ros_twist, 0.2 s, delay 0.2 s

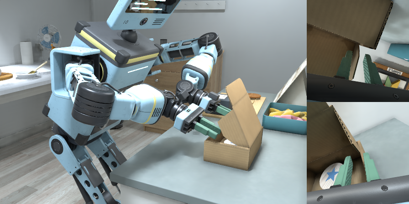R 562 -208 101, 94 -8 -33, -14 -98 -16, 24. L 575 -4 100, 94 -3 -33, -2 99 -14, 24. Base. Camera 780 -1100 447, -42 87 -27, 90 44 1

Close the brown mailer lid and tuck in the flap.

right_twist: {linear: {x: -0.092, y: -0.012, z: 0.046}, angular: {x: 0.03, y: 0.03, z: 0.00}}
right_gripper: {position: 0.020}
left_twist: {linear: {x: -0.098, y: 0.028, z: 0.052}, angular: {x: 0.03, y: 0.03, z: -0.04}}
left_gripper: {position: 0.024}
cmd_vel: {linear: {x: 0.000, y: 0.000}, angular: {z: 0.00}}
